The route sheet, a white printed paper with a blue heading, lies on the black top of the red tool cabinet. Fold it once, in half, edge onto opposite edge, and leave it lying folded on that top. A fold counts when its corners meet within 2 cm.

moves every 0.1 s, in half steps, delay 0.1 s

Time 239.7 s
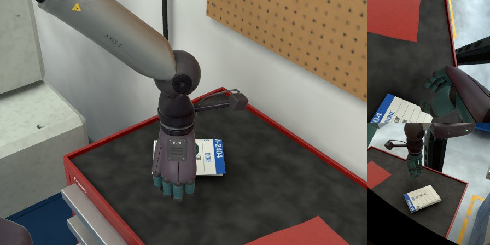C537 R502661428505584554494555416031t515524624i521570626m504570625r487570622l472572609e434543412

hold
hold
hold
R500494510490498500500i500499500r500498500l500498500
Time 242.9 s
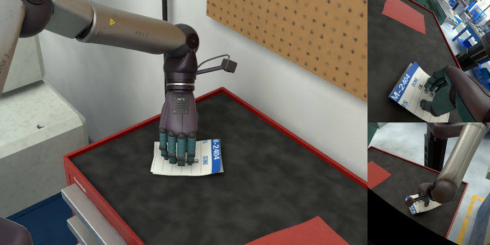C537 R502674457502600503497503400026t515526625i521567626m504567625r487568622l472570609e434582439

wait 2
Rt500499499
Rt500496499i500502499m500503500r500503500l500502500
R500500500506498499500i499503500m500504501
R500500500510498500500t500493500i499506500m501507501r500505500l500505500
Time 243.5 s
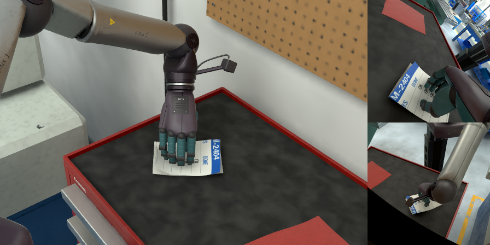C537 R502674458502600503497503400027t515526624i521568625m504567625r487569622l472570609e434582439

R501500502t501494500i500506500m501507500
R501502504t501492500i500508500m501509500r500505500l500505500
R501502506500500500500t501493500i500507500m500508500
R501502506498500500500t500493500i500508500m500509500r500504500l500504500
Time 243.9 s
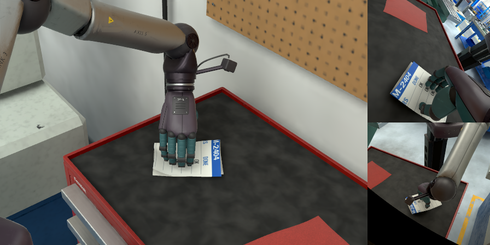C537 R502674458502600507498507400038t515520624i521573625m505573625r487573622l472575609e434580438

R501502506496500499500t500495500m500507501
R501502504492500500500t500500501i500502501m500503501r500498500l500498500
R501500504482500500500t500504501i500498501m499499501r500496500l500496500
R502500507469500501500
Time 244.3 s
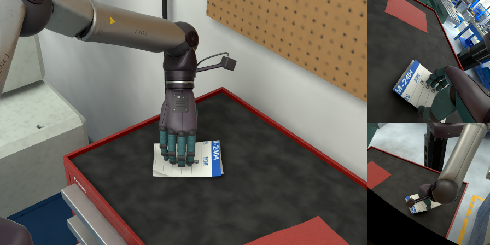C537 R502674460502600505498505400052t515513624i521580625m505580625r487577622l472579609e434582439

R502496511461500501500t500504500m500498500
R502494511461500501500
R500496508471500501500r500499500
R499500506484500500500i500499500m500499500l500499500
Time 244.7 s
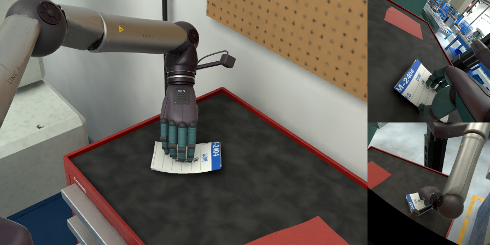C537 R502673461501599485498485401046t515517624i521578626m504579625r487574622l472575609e439594441

R498504501502500500500t500501500
R499506498516500500500m500499500r500499500
R499506496525500500500i500499500m500499500l500499500
R499506494529500499500t499500500i500498499m500498500r500498500
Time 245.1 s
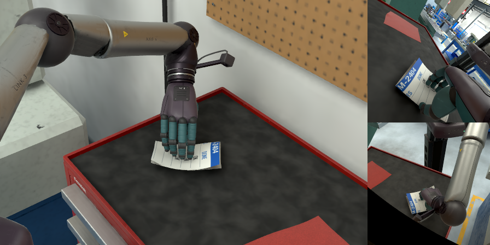C537 R502673462501598483498483402043t515520624i521577626m504578625r487573622l472575609e440596441

R499506496529500499500l500498500
R499504496529500499500
R499502496
R499500496510500500500
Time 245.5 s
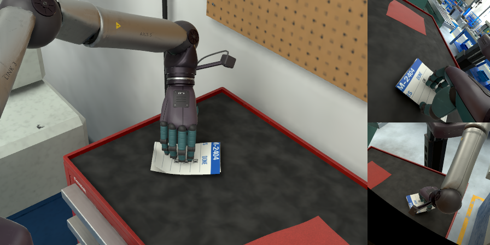C537 R502674462502600500498500400040t515521624i521575625m504577625r487571622l472573609e436586440

hold
Rt501500500
hold
R500498498
hold
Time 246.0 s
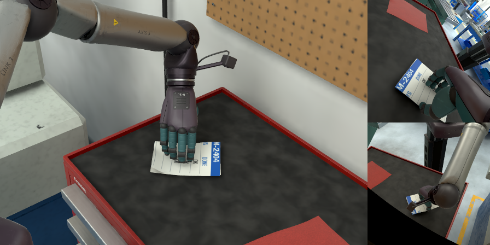C537 R502674462501600504498504400040t515520624i521575625m504576625r487571622l472573609e436584439

hold
hold
R498500500498500500500
R498502501496500499500r500501500l500501500
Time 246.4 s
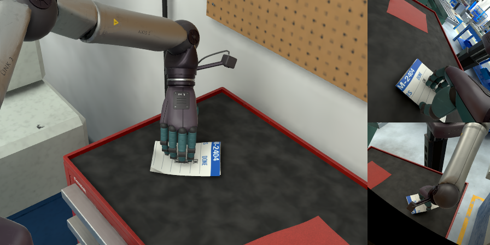C537 R502674462501600504498504400040t515520624i521575625m504576625r487571622l472573609e436584439

R500502502492500500500t500498500i500501500m500501500r500504500l500504500
R500500502490500500500i500500501m500499500
R500498502490500500500r500503500l500504500
R500498502t500502500i500497500m500496500r500499500l500499500
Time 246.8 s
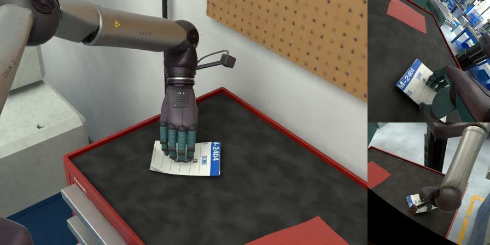C537 R502674462501600499498499400042t515519624i521576625m504576625r487574622l472576609e436586440

R501498504t500505500i500498500m500499500r500496500l500496500
R501500504t500510499i500496499m500498499
R501500506t500512498i500495499m500498499r500497500l501496500
R499500506t501511498i500494499m500497500r500497500
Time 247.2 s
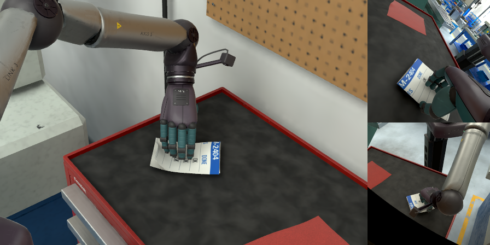C537 R502674464502600497498497400036t515522624i521574625m504574625r487571622l472573609e437588440

R499500506
R499500504498500500500t501510498m500498500l500499500
R500500502i500492499m500498500r500499500l500498500
R500498500t501510498r500499500
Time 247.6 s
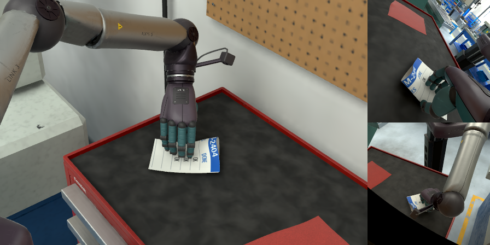C537 R502674465502600497498497400033t514525624i521575625m504572625r487568622l473571610e438589440

hold
Ri499492498m500498499r500499500l500499500
Rt501505499i500495499m500497499r500497500l500498500
hold
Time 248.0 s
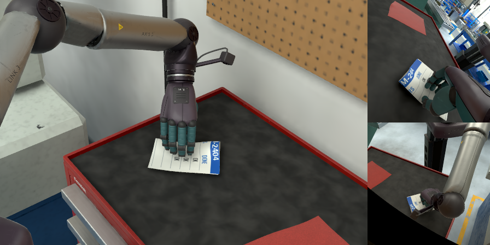C537 R502674465502600496498496400019t515534622i521567624m504570625r487567622l473569610e438590440

Ri500498500m500498500l500498500
Rt500502500i500498500m500498500r500498500l500498500
Rt500500501i500499500
Rt500499501l500498500
Rt500497501i500501501m500500501r500498500l500498500
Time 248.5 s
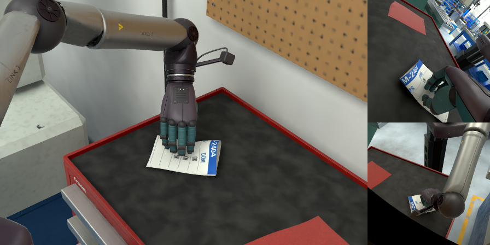C537 R502674465502600496498496400013t516537622i521563624m504566624r487563622l473566610e438590440

Rt500496501l500498500
R500496498i500501501r500499500l500499500
R500492498t499494501i500503500m500502500r500503500l500503500
R500482498t499492501i500505500m500503500r500507500l500507500
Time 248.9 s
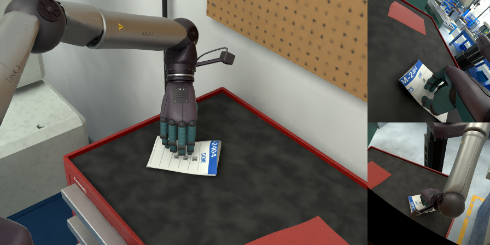C537 R502674465502600496498496400017t516533623i521565625m504566625r487562622l473564610e438590440

R499474498t499491501m500503500r500508500l500508500
R498466491506506499500t500495501i500502501r500504500l500504500
R497462479515514497500
R494462466526520496500
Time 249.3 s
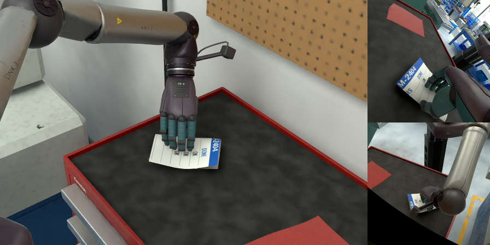C537 R502670465502600497498497400029t515525624i521569625m504569625r487570622l473572610e438587440

R490470454534520494500
R485478449541518493500
R484484447543516494500
R484488445543514494500
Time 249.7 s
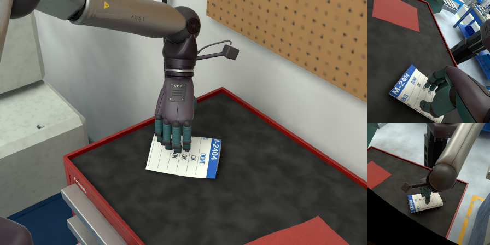C537 R501665458506598518486519403030t515525625i521569626m504569625r487569622l473571610e432572435

R485494443541510493500
R485498441539508493500
R486500439537506492500
R485504441534504494500
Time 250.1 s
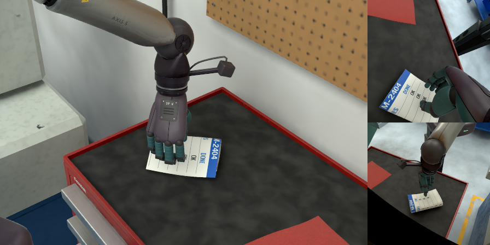C537 R499664450512590541481543412030t515525625i521569626m504569625r487569622l473571610e428557426

R487508443530502493500
R488512448528500494500
R489514450528500494500
R491512459522500495500
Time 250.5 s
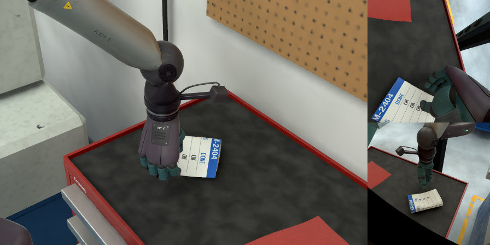C537 R496665441516580557482559422030t515525625i521569626m504569625r487569622l473571610e429546417

R494506472513500497500
hold
hold
hold
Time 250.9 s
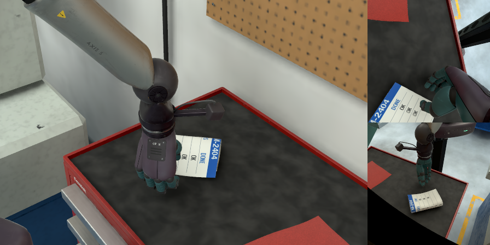C537 R496666437517575564483566427030t515525625i521569626m504569625r487569622l473571610e432542412

R508496525494500501500
R518492552487502501500
R525494578483502502500
R525498584479500503500
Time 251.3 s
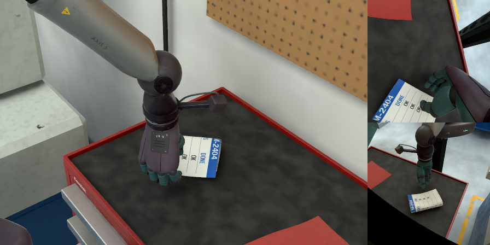C537 R497665442517578560483562424030t515525625i521569626m504569625r487569622l473571610e431544414

R524508573479500503500
R519516558478500505500
R513522538483500504500
R509524523487500503500
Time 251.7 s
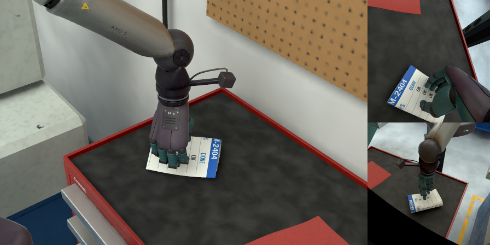C537 R501667454515586549481551416030t515525625i521569626m504569625r487569622l473571610e430555425

R504522511
R501516504496500501500
R500510500
hold
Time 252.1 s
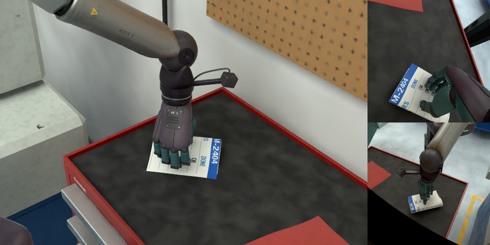C537 R502671457514588545480547414030t515525625i521569626m504569625r487569622l473571610e431561429

hold
hold
R498476493507500498500
R497458485513498497500
R489452460522498495500
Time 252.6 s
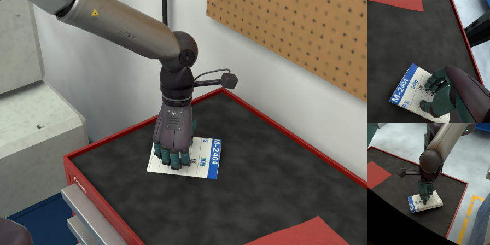C537 R502672457514588545480547414030t515525625i521569626m504569625r487569622l473571610e431561429

R481466432528500494500
R474486411530500495500
R474504410528500494500
R479518425522500495500
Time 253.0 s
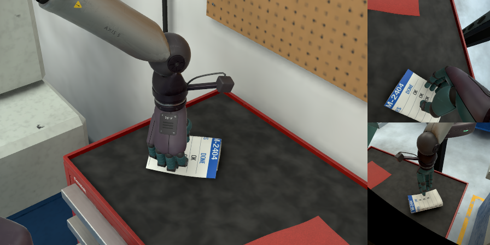C537 R500664448517580558483560422030t515525625i521569626m504569625r487569622l473571610e430548419

R486524447515500495500
R493520470
hold
hold
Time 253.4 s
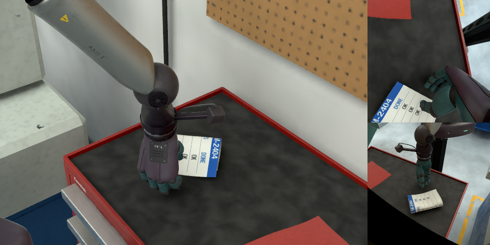C537 R497667438519573566484569429030t515525625i521569626m504569625r487569622l473571610e435542411

hold
R509498496500486500500t500497500i500503500m500503501r500504500l500503500
R520496494498472500500
R530494495498462501500
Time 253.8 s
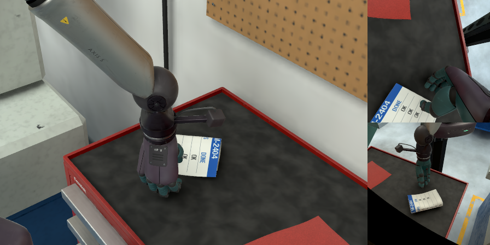C537 R497668438517572567486569429031t515524625i521570626m504570625r487570622l473572610e435542411

R532492495496458501500m500501500
R532492495496458501500
R532494495496458499500
R532496497498458500500
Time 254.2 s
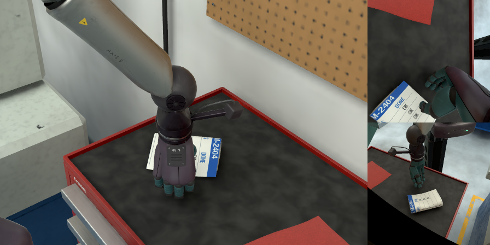C537 R502667437501574567503567426035t515522625i521572626m504572626r487573622l473574610e441543410

R533496502498456500500
R534496504498456500500
R536496504498456500500
R534496504498456500500
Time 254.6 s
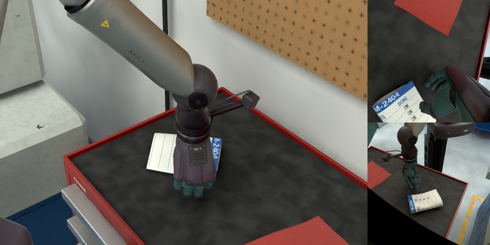C537 R507666437484575564522566428035t515522625i521572626m504572626r487573622l473574610e447545409

R534496504498456500500
R533498510500454500500
R534500514500452500500
R533500518500452498500
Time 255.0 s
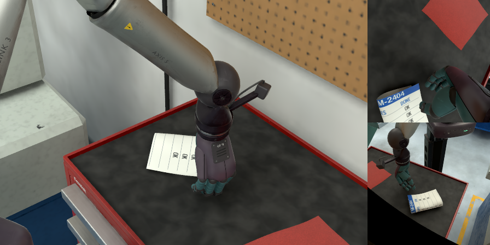C537 R512666438467576557540565436035t515522625i521572626m504572626r487573622l473574610e453548408

R532500520500452498500
R530498520500452498500
R530500520500452500500
R525500524500452500500
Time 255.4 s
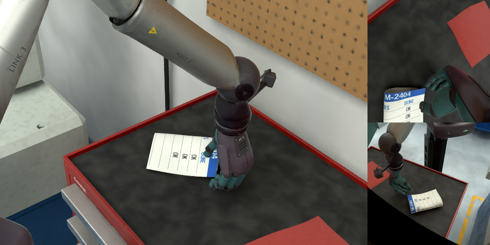C537 R517666441453576545558565450035t515522625i521572626m504572626r487573622l473574610e460552408

R520502527502454500500
R515502532502452500500
R513504532500452500500
R512504534500452500500
